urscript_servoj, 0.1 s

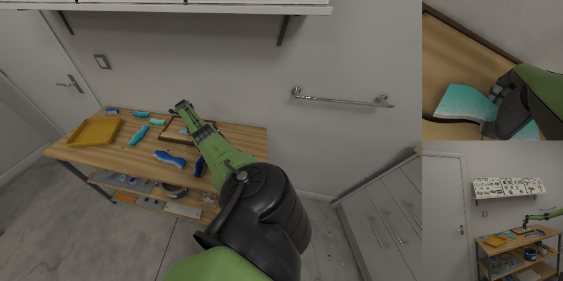R joints 51 35 33 -77 55, 561 -568 881, -8 21 -97, 13 -97 -22, 33, tips 16 22 124, 24 70 125, 7 71 125, -10 43 56. Torso joints 736. Base. Head -57 46. Camera 94 -68 1492, 38 -59 -72, -84 -54 0
servoj([0.8862, 0.6113, 0.5770, -1.3453, 0.9623])
rq_move(166)
set_thumb([0.016, 0.022, 0.124])
set_index([0.024, 0.070, 0.125])
set_middle([0.007, 0.071, 0.125])
set_ring([-0.010, 0.043, 0.056])
set_torso([0.736])
set_base([0.000, 0.000, 0.0000])
set_head([-0.9996, 0.8006])

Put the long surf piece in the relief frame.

servoj([0.8840, 0.6100, 0.5857, -1.3536, 0.9638])
rq_move(150)
set_thumb([0.016, 0.019, 0.124])
set_index([0.024, 0.074, 0.125])
set_middle([0.007, 0.075, 0.125])
set_ring([-0.010, 0.043, 0.057])
